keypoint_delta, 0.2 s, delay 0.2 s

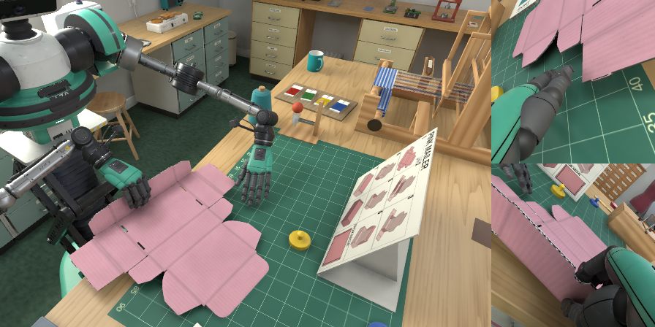R -276 662 630, 18 98 -12, 89 -22 -40, 0, tips 17 43 122, 21 57 125, 4 53 125, -12 51 121, -27 53 109. L 45 729 772, 0 100 3, 22 -3 98, 29, tips 55 -104 74, 27 -143 97, 4 -153 102, -17 -145 97, -39 -120 88. Base. Camera 1615, 2 64 77, 100 -3 0

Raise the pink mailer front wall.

R500500500t499513495i499490496m500493496r500500500l500500500 L500500500501500506499500494t504506498i500500500m500500500r500500500l499498497 B500500500
